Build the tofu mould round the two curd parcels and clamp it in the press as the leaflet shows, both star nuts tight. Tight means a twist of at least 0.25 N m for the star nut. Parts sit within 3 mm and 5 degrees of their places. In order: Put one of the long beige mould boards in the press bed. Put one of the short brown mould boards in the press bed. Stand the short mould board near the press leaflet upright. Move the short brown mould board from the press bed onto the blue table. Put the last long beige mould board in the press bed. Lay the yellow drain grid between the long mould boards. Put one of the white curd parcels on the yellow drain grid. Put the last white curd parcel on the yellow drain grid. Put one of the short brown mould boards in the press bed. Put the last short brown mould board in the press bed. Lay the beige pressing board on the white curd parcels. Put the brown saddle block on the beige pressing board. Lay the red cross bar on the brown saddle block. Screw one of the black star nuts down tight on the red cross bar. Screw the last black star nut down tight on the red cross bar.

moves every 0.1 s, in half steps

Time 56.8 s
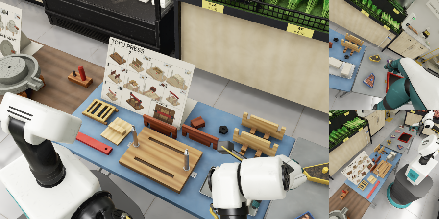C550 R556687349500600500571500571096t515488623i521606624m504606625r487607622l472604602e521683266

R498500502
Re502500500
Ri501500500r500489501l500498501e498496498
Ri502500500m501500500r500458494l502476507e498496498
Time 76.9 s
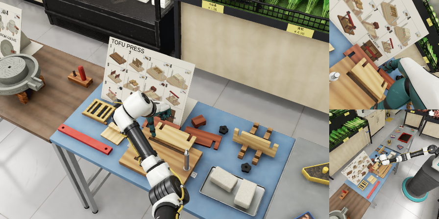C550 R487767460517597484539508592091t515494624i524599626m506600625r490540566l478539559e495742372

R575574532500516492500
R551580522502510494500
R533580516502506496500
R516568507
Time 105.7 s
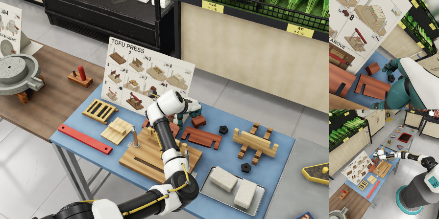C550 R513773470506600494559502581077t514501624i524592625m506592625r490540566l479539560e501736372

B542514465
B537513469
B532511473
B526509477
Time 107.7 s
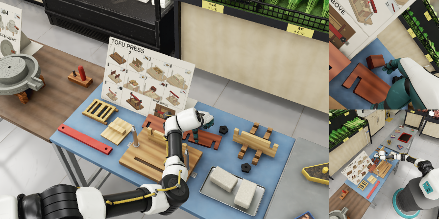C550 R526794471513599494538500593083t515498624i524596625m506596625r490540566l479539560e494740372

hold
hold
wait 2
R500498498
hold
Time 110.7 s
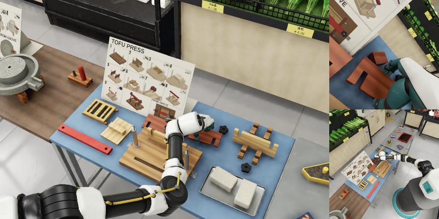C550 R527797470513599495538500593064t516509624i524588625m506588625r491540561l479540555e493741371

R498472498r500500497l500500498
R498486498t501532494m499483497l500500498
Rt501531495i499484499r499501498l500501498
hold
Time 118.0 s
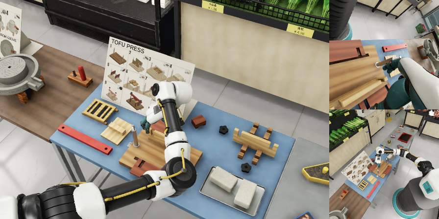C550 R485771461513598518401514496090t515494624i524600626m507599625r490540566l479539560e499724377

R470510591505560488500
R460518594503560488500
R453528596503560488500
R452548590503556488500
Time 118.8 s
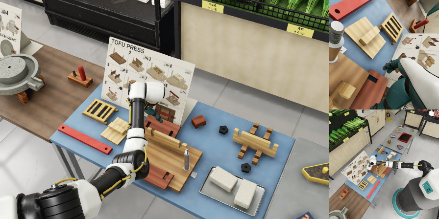C550 R473794489531595504418524553090t515494624i524600626m507599625r490540566l479539560e463744399

R500556496
R498528498
hold
R498502498
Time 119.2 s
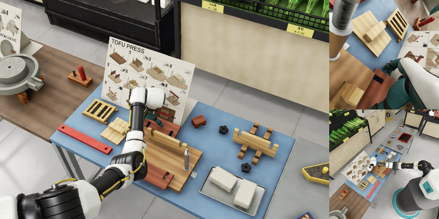C550 R473799489531595505418524552090t515494624i524600626m507599625r490540566l479539560e462745399

hold
hold
R502498496
R506498494
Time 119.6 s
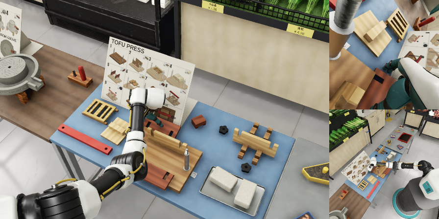C550 R474799488531595505418524552090t515494624i524600626m507599625r490540566l479539560e462746399

R510498494
R510498494
R508498492
R508500492
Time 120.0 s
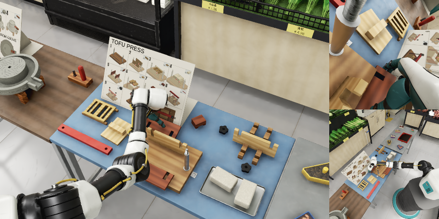C550 R476799487531595505418524552090t515494624i524600626m507600625r490540566l479539560e463745398

R508500492
R510498492
R510498490
R510498490
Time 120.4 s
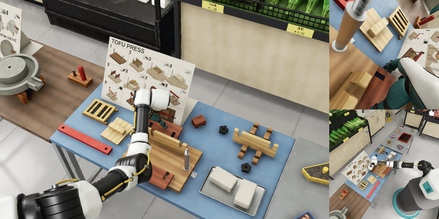C550 R478799486531595505418524552091t515494624i524600625m506600625r490540566l479539560e465746397

R508500490
R508500492
hold
hold
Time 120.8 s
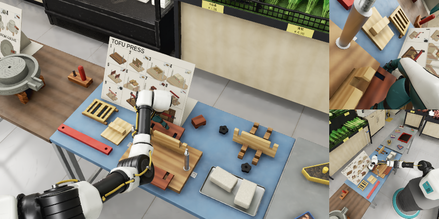C550 R480799485531595505418524552091t515494624i524600625m507600625r490540566l479539560e467746395

R498500498
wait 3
R512500491
R527500481
R537500476
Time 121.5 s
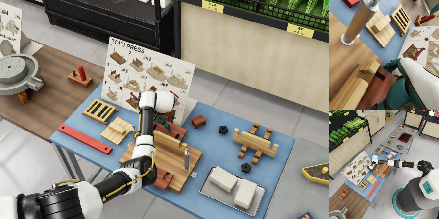C550 R483799483531595505418524552091t515494624i524600626m507600625r490540566l479539560e470746394

R539500476i500499500
R541500474
R541498474
R537498478
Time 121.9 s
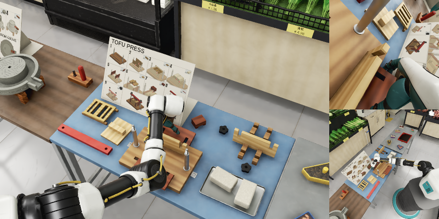C550 R492799478531595505418524552090t515494624i524599625m507600625r490540566l479539560e477744389

R535498480
R527500483
R519500489
R508500494
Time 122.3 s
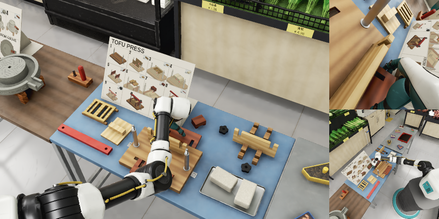C550 R497799475531595505418524552090t515494624i524599625m507600625r490540566l479539560e481743387

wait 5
R498500498
hold
R498500498
R498500498
hold
R498496498
R494480500
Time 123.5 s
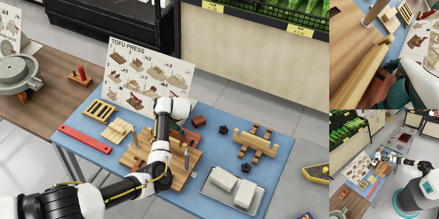C550 R497799475531595505418524552090t515494624i524599625m507600625r490540566l479539560e481742386

R492464504500504500500
R498456504500522500500
R508458500500542500500
R514460499500552500500
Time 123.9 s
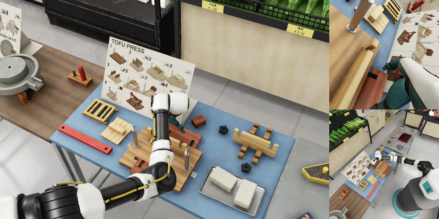C550 R498791475531595499430524568090t515494624i524599625m507599625r490540566l479539560e484741384

R514460497500554500500
R514460497500556500500
R516464495498556500500
R518468495498556502500
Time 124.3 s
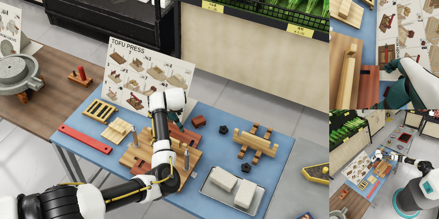C550 R501783474528595486462525589090t515494624i524599625m507599625r490540566l479539560e488739382

R520474493498554502500
R522484491498554502500
R525492489498554502500
R525502489498554504500
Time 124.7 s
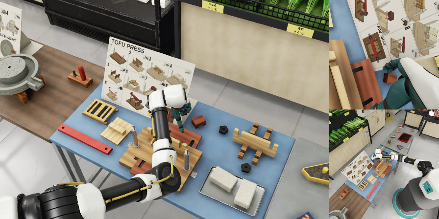C550 R506780473520595476494525597090t515494624i524599625m507599625r490540566l479539560e488739382

R525512489498554504500
R524524491498554506500
R522532493498554510500
R512534505499548514500
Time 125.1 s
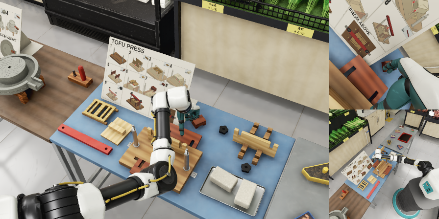C550 R511785471501595470534528590090t515494624i524599625m507599625r490540566l479539560e485740385

R501534516501540516500
R493524522501528518500
R489514522501516516500
R491506514
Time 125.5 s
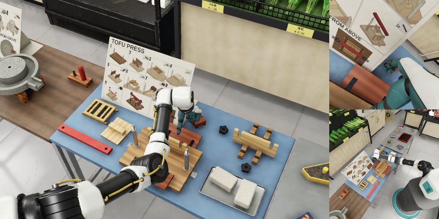C550 R509790475484594471546533582090t515494624i524599625m507599625r490540566l479539560e478739392

hold
hold
R498498498500500500500
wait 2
R500510500t500507500i500494500m500494500
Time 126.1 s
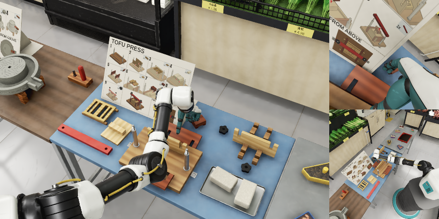C550 R509790476484594471546533582090t515494624i524599625m507599625r490540566l479539560e477739394

R502520504t500513500i500488500m500488500
R502528506t500512500i500489500m500488500
R502528506t500512500i500489500m500488500
R500528500t500511500i500489500m500488500
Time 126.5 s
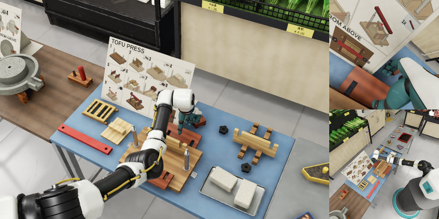C550 R510795477484594471546533582064t515508624i524586626m506586625r490540566l479539560e474738397

R498524498t500508500i499497500m500497500r500500499l500500499
R498520496t500503500i500497500m500496500l500501500
R498520494t500501500i500498500m500498500
R494516490t501512498i500491499m500491498r500500498l500500499
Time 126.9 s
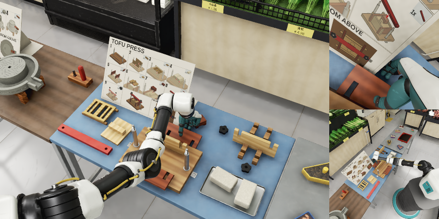C550 R510800476484594471546533582050t515515624i524580626m506579626r490540566l479539560e473739397

R493510486t501525495i499485498m499486497r500500497l500500497
R491504484t502527493i499485497m499486496
R493500484t499491501i500504500m500505501r500500502l500500501
R495502488t499485502i501508501m501509502r500500502l500500502
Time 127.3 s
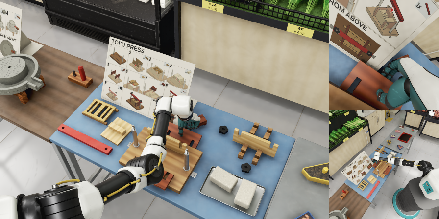C550 R508801474484594471546533582025t516530622i523571624m506570624r491540563l479539557e475742393

Rt499481503i501509501m501511502
Rt500491501i500506501m500504501r499500501l500500501
Rt500499500m500501500
Rt500503500m500499500
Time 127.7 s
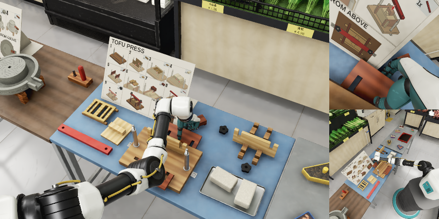C550 R508801473484594471546533583049t515514624i523577625m506579625r490540566l479539560e476743392

R496498498
R494492496
R494488494i501503500
R496486494i500499500
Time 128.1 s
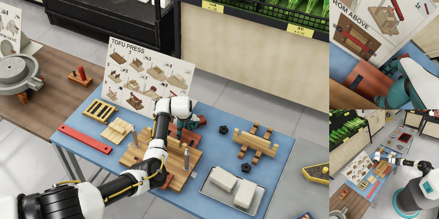C550 R507800473484594471546533582048t515516624i524581626m506578625r490540566l478539560e477743390

R496484496i500497500
R496486494m500499500
R496486494i500497500
R496486494
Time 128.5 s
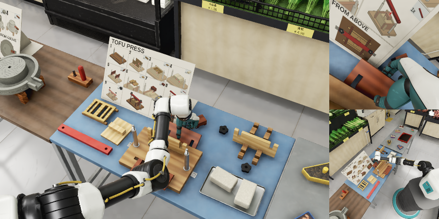C550 R507797472484594471546533582047t515516624i524578626m506577625r490540566l478539560e479743388

R494486494i500498499
R494486492
R494488492
R494488492i500499500
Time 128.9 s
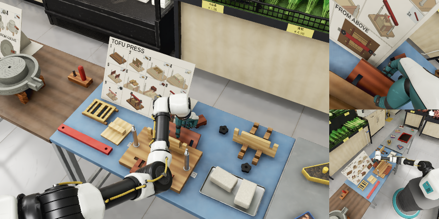C550 R506795471484594471546533582046t515516624i524577625m506577625r490540566l478539560e481743386

R494490492i500500501
R496488492
R494490490
R494490490
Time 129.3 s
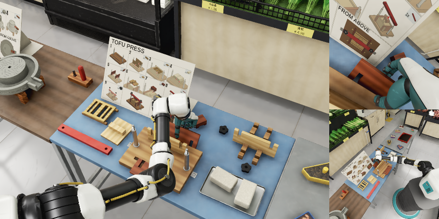C550 R505792469484594471546533583046t515516624i524577626m506577625r490540566l478539560e484742384

hold
hold
R498500498
hold
Rt500505500i500494500m500495500
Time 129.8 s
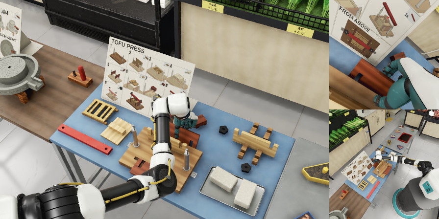C550 R505792469484594471546533582046t515516624i524577626m506577625r490540566l478539560e485742383

hold
Rt500505500i500493500m500495500
Rt500504500i500493500m500495500
Rt500504500i500493500m500495500
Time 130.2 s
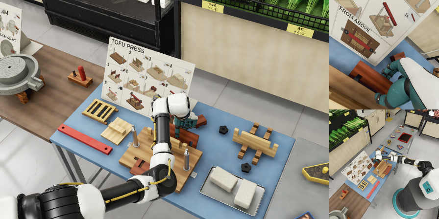C550 R505792469484594471546533582034t515521625i524570626m506571625r490540566l478539560e485742383

Rt500504500i500493499m500495500
Rt500505500i500493499m500495500
Rt500505500i500493500m500495500
Rt500505500i500495500m500495500
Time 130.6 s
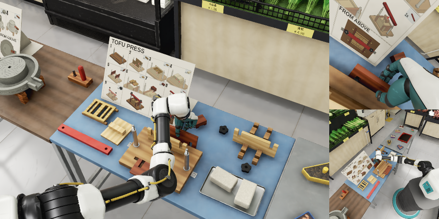C550 R505792469484594471546533582021t515527625i524561625m506565625r490540566l478539560e485742383

Rt500505500i500495500m500495500
Rt500505500i500494500m500495500
Rt500505500i500494500m500495500
Rt500503500m500495500
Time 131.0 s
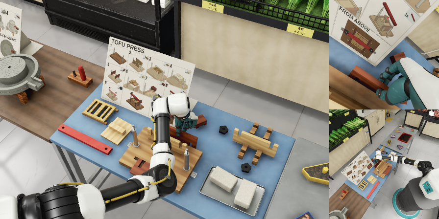C550 R505792469484594471546533582011t515531625i524556626m506558626r490540566l478539560e485742383

Rt500501500i499499499m500494500
Rt500501499i499500499m500494500
R498498498t500505499i499497499m500499499
R498494500t501514496i499493498m500497497r500500499l500500499
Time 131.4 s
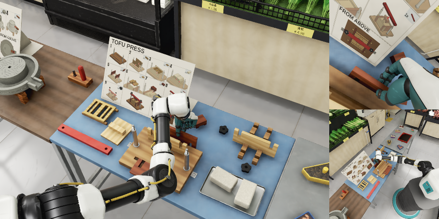C550 R505792469484594471546533582010t515531625i524555626m507555626r490540566l478539560e485742383

R500488502504500496500t502522494i498489497m499494496r500500497l501500497
R496482508510500492500t502525491i497487495m499490495
R475482513519500489500i497486495r500500497
R453482520525500487500i497486494r500500497l501500498
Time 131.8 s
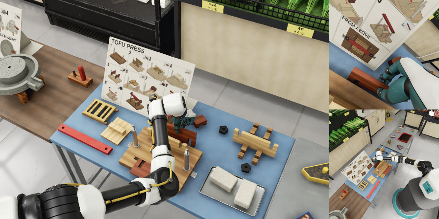C550 R502789471490598480548522585007t515534625i525554626m507556626r490540563l479539557e486743380

R435488529529500485500t503522492m499489494l501500498
R430492535527500485500r500500497l500500498
R428500539521500489500r500501497l500500498
R434502539514500491500
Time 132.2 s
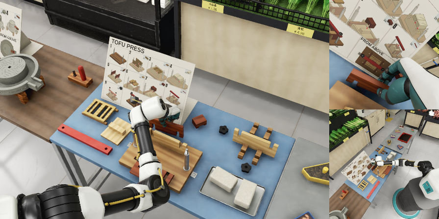C550 R489788479499600497549503587006t515533625i525554626m507556625r490540559l479540554e479751379

R451506528508500494500r500501498l500501498
R467508516
R484506507
Rt504523492r500501498l500501498
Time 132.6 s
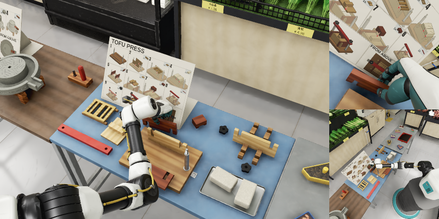C550 R483789483501600500549500587006t515533625i525554626m507556625r490541558l478540553e470755382

hold
hold
R502500498498510506500r500502499
R504502498498520510500
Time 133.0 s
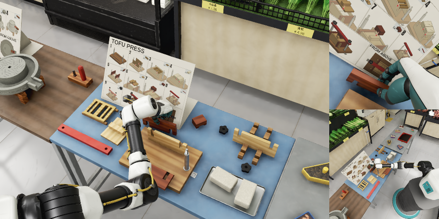C550 R483789483498600499553502585006t515533625i525554626m507556625r490542556l478541551e470755382

R502506500498516508500
R498508498
R498508498500502500500
R498508498t505523491i496486494
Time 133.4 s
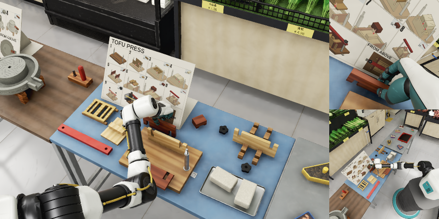C550 R483791483495600498557504582006t515533625i525554626m507556625r490543556l478541551e469755384

R498506498
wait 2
Rt504518494i496490496m499492496
Rt501506499i498497499m500497499
Rt500499500i500501500m500501500
Rt500497500i501503500m500503500
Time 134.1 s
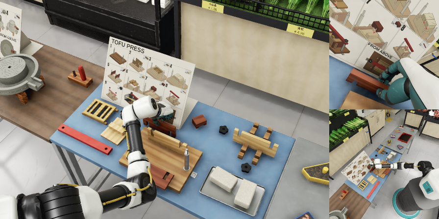C550 R483791483496600498557504582008t515532625i526554626m507556626r490543556l478541551e469755383

Rt500496500i501505500m500505500
Rt500485499i501518499m500518499r500498504l500500503
Rt500489499i499517499m499515499l500499503
Rt500494500m499510500r500498507l501498506
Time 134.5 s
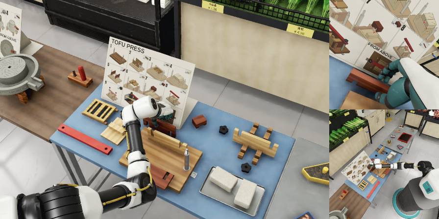C550 R483791483495600498557504582034t515520624i527568625m507570625r490541558l478541553e469755383

Ri497504500l501499503
Rt500502500
R498496498r500500502l500500502
R498480498r500500502
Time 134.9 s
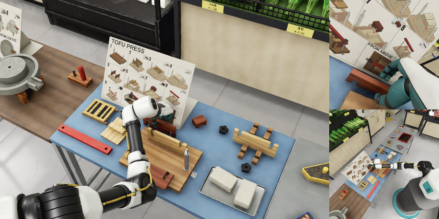C550 R483791483495600498557504582037t515521625i524573625m506573625r490541563l479540556e469755383

R498462496502498498500
R489444485506492494500r500500502l500500502
R477436475511486488500
R469440473515482487500
